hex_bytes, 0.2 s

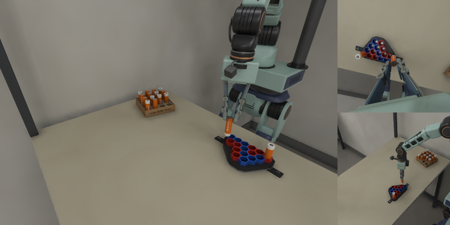R 204 325 556, -1 100 0, -94 -1 34, 20. Base. Camera 462, 0 50 87, 100 0 0

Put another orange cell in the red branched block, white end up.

9255E681C800800800EB6800800800
